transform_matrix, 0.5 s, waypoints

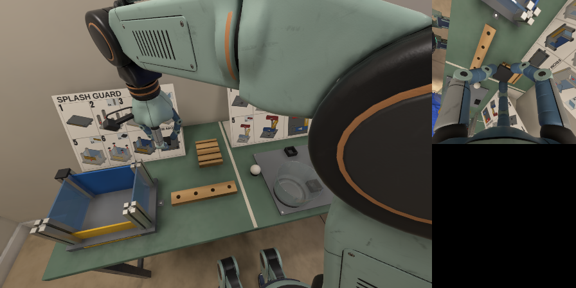R 393 269 247, 5 -2 -100, 100 0 5, 29, tips 0 -22 146, 20 10 146, -20 10 146. Base. Head -12 48. Camera 61 194 574, 65 -14 -74, -21 -98 0
matrix: 0.005 0.999 0.045 0.393 1.000 -0.004 -0.020 0.269 -0.020 0.045 -0.999 0.247; gripper: 0.029; thumb: 0.000 -0.022 0.146; index: 0.020 0.010 0.146; middle: -0.020 0.010 0.146
base: 0.000 0.000 0.000
head: -0.208 0.838

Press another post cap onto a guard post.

matrix: 0.006 0.999 0.045 0.393 1.000 -0.005 -0.018 0.269 -0.018 0.045 -0.999 0.247; gripper: 0.014; thumb: 0.000 -0.015 0.143; index: 0.007 0.004 0.141; middle: -0.006 0.004 0.140
base: 0.003 0.061 0.000
head: -0.205 0.838
